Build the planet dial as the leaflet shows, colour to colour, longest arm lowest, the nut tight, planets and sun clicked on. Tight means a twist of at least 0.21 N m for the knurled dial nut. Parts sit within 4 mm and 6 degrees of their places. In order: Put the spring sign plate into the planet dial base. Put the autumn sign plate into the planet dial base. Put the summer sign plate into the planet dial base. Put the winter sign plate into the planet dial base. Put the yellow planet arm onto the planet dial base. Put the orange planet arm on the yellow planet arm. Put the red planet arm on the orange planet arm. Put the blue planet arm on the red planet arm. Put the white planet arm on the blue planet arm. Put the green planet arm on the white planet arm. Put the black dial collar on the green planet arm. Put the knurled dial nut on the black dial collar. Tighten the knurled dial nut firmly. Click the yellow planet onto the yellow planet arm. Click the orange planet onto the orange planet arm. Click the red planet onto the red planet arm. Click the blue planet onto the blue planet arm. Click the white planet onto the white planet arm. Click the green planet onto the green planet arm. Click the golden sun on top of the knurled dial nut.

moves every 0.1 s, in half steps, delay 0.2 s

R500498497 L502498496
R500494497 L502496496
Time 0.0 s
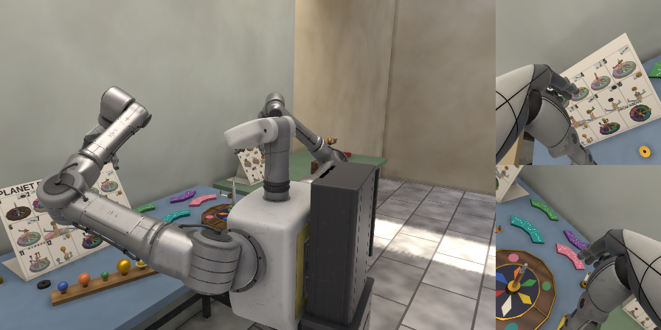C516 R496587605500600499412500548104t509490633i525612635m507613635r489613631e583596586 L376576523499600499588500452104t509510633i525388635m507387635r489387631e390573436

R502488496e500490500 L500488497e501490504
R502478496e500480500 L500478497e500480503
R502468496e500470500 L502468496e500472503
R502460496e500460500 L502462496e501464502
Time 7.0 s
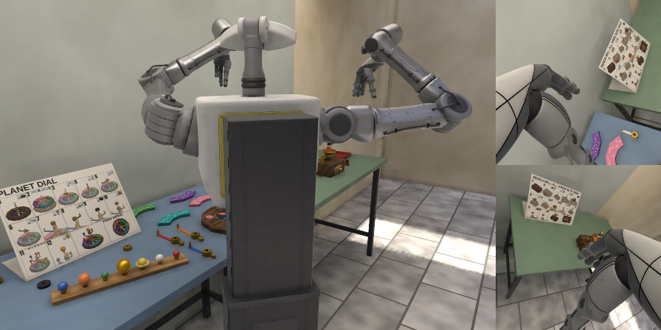C516 R610527596499600500481500598104t509490633i525612635m507613635r489613631e651536517 L471516636499600500519500402104t509510633i526388635m507387635r489457571e412514570

hold
hold
hold
hold
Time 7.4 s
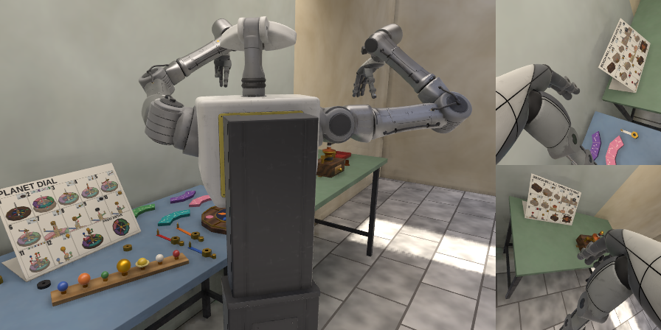C516 R610527596499600500481500598104t509490633i525612635m507613635r489613631e651537517 L471516636499600500519500402104t509510633i526388635m507387635r489457571e412514570

L471526490500496500500t501496501i500502501m500502500e463498487
L445554484500490500500t501493501i500506501m500505500e421492467
L421574480502486499500t502490501i500509501m500508500e401486453
L412584479500484497500t502490500i500509500m500510500e408494452
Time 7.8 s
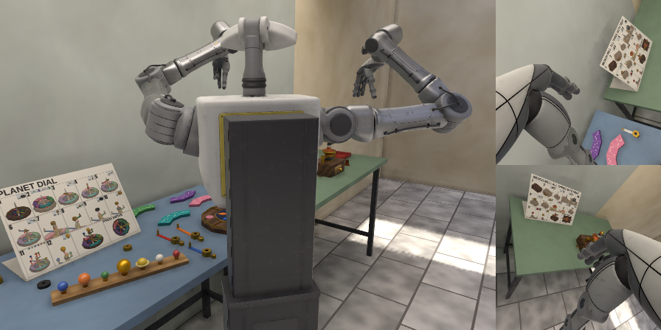C516 R610528596499600500481500598104t509490633i525612635m507613635r489613631e651537517 L466522635499600500522501402100t509506634i526391636m507389635r489457571e404513567

L411592480499482498500t502491500i500503498m500511500e420522460
L417592481499482498500t502491500m500511500
L418594480500480497500t501496500i500502499m500505500
L415596479500480497500t501497500i500503500m500505500
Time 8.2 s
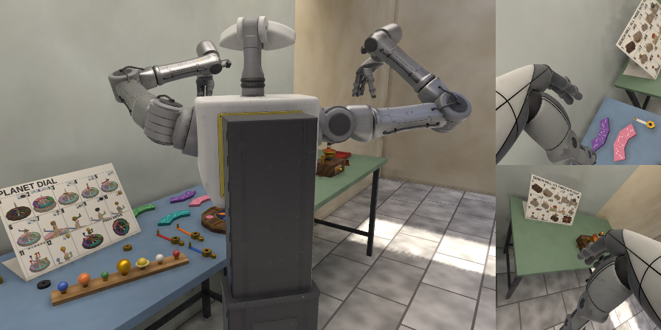C516 R610527596499600500481500598104t509490633i525612635m507613635r489613631e651537517 L445544631500600501536501407075t511493634i526400636m506404635r489457571e385517557

L413596476499480498500t500498500i500504500m500504500
L411594475500478500500i500503500
L411594475500478500500t500498500i500504500e449548454
L413594476500478500500i500504500e453544453
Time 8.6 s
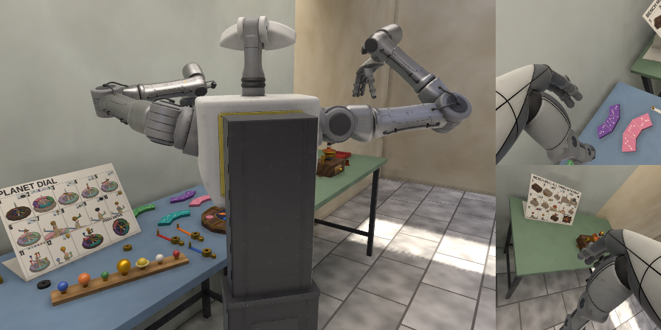C516 R610527596499600500481500598104t509490633i525612635m507613635r489613631e651537517 L429563627501600501549501413069t512491634i525404636m506408635r489457571e372529548

L414592475500478500500t500501500i500499500e459544454
Re500498500 L414594475500478500500t500496500i500501500m500502500r500500499e462546451
L414596475502478499500t500500499m501500500r500499500
L414598478502480499500t500499500i500501500m500501500e470560452
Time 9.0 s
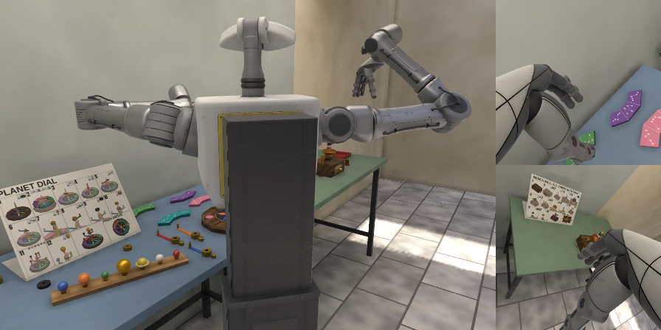C516 R610527596499600500480500598104t509490633i525612635m507613635r489613631e651537517 L410583622501600502562500422067t512490634i525406636m506409635r489457571e362539537

L415602479502480499500t500502500i500502500m500499500r500500501e477560457
L415602482500478500500e481552459
L417598481501480502500e485544463
L418596480503480500500e486542462
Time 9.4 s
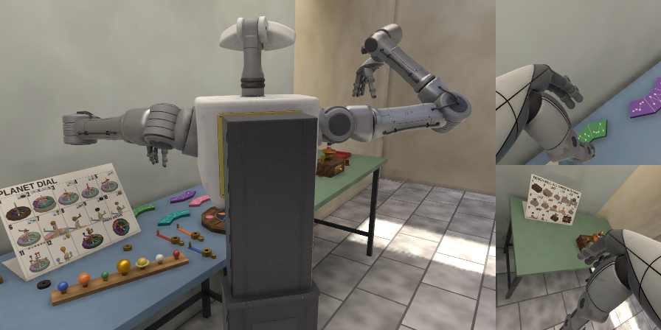C516 R610527596499600500481500598104t509490633i525612635m507613635r489613631e651537517 L392605618502600502574500432065t512490634i525408636m507409635r489456572e356550527

L422596479503482500500e490540466
L425594479502482499500e494538471
L434586480502484499500e498538478
L445574484503488500500e500534484
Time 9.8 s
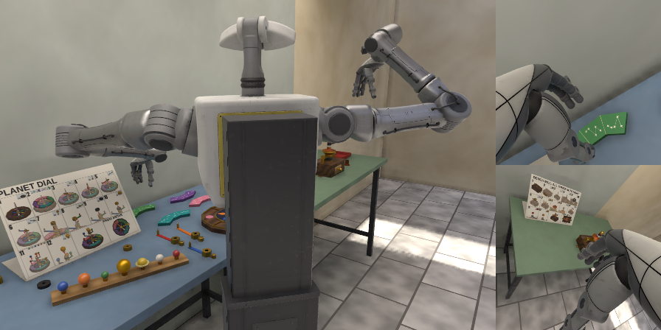C516 R610527596499600500481500598104t509490633i525612635m507613635r489613631e651537517 L375626614502600503582500443065t512490634i525409636m507409635r489457572e354559520

L463560489503490500500
L478546492501492502500
L489526493
hold
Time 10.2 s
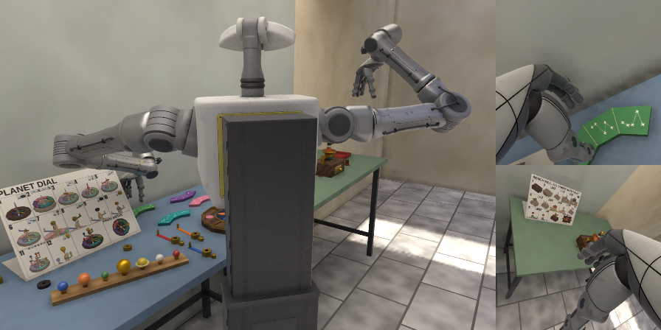C516 R610527596499600500481500598104t509490633i525612635m507613635r489613631e651537517 L367640612502600504587500450065t512490634i525409636m507409635r489457572e354565517

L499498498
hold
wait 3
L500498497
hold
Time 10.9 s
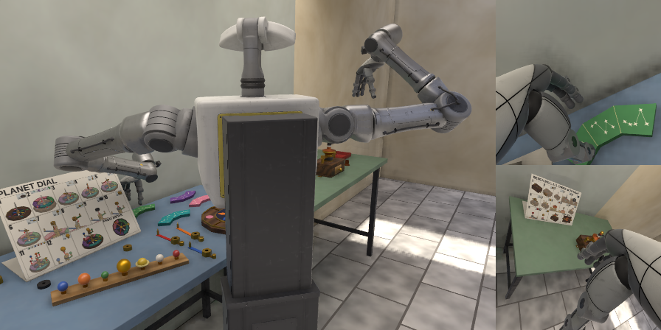C516 R610527596499600500481500598104t509490633i525612635m507613635r489613631e651537517 L366641612502600504587501450065t512490634i525409636m507409635r489457572e354566517

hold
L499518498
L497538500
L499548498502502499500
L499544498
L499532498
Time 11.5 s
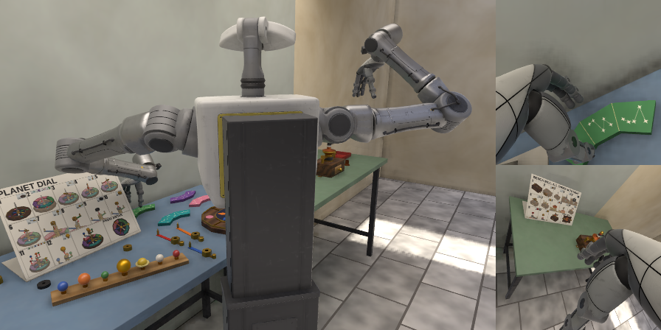C516 R610527596499600500481500598104t509490633i525612635m507613635r489613631e651537517 L366648612502600504586500450065t512490634i525409636m507409635r489457572e356570517

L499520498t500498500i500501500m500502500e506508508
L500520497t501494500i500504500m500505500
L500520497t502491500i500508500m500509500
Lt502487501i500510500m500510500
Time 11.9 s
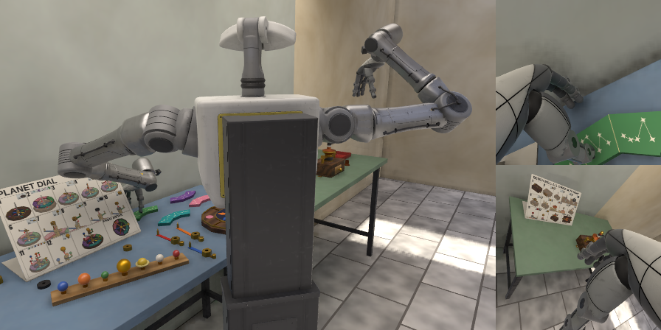C516 R610527595499600500481500598104t509490633i525612635m507613635r489613631e651537517 L366651612503600504586500449065t512491634i525410636m507411635r489457572e356571518

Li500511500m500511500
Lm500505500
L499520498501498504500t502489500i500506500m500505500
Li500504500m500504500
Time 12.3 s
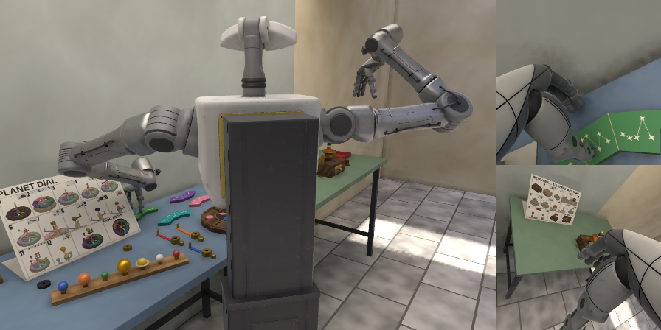C516 R610527596499600500481500598104t509490633i525612635m507613635r489613631e651536517 L366651612504600504586498449051t512489634i525422636m507423635r489457572e356570518

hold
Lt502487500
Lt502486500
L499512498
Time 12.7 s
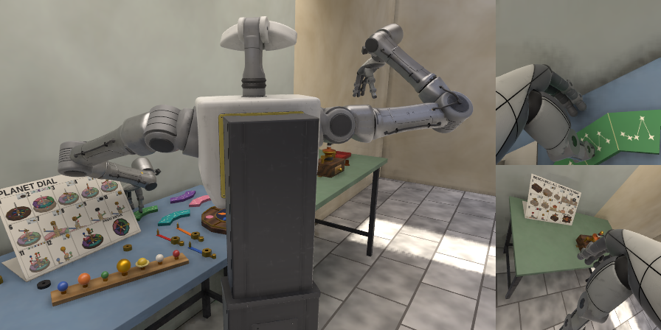C516 R610527596499600500481500598104t509490633i525612635m507613635r489613631e651536517 L366651612504600503586498449046t512489635i525426636m507427635r489457572e356570518

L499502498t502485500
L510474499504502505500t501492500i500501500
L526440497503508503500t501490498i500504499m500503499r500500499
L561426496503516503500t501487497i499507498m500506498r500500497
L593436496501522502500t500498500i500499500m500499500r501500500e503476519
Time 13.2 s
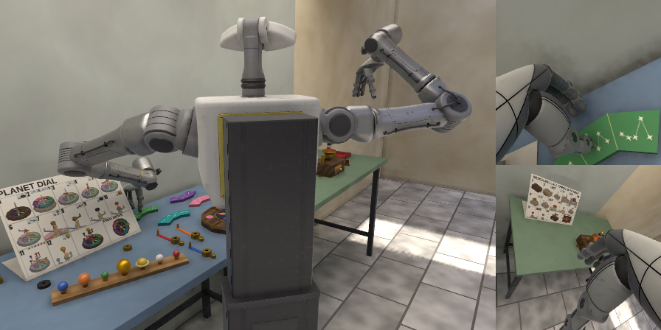C516 R610527597500600500481500598104t509490633i525612635m507613635r489613631e651536517 L369645612503600504585499447034t514478634i525427636m507427635r489457572e355568517

L611452502500526500500t500499501r500500501e510484531
L613464507499528498500
L615476511499530498500
L615478511499532498500
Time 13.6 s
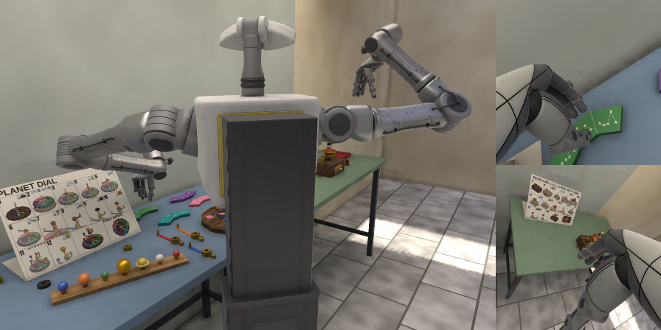C516 R610527596499600500481500598104t509490633i525612635m507613635r489613631e651537517 L391634613503600504574500432030t515473634i525427635m507427635r489457571e357565522

L617484509499532498500e534508550
L617486509499532498500e536506553
L619490508499532498500e542512554
L617494506499532498500e546516553
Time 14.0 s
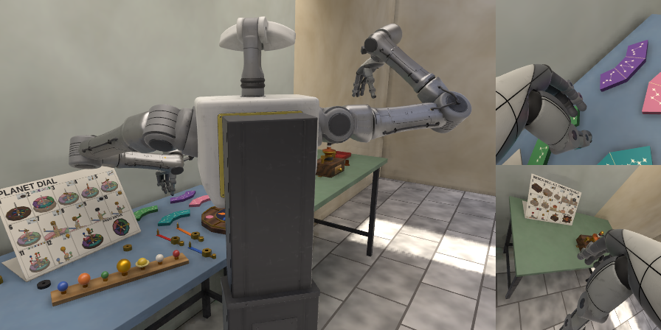C516 R610527596499600500481500598104t509490633i525612635m507613635r489613631e651536517 L413631615504600502558500419030t515473634i525426636m507426635r489457571e363567532

L616496508500530497500e549514553
L614500506500530497500e553514552
L615502503499530498500e558516551
L617506499499528498500e562516550
